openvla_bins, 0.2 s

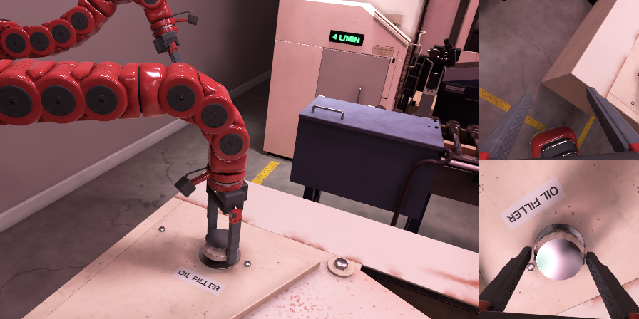R -36 164 763, -7 88 46, -46 -44 77, 80. L -150 -211 1073, 34 91 23, 22 16 -96, 80. Camera 535, 7 -88 -47

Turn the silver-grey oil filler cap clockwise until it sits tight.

128 128 128 128 128 128 255 128 128 128 128 128 128 255
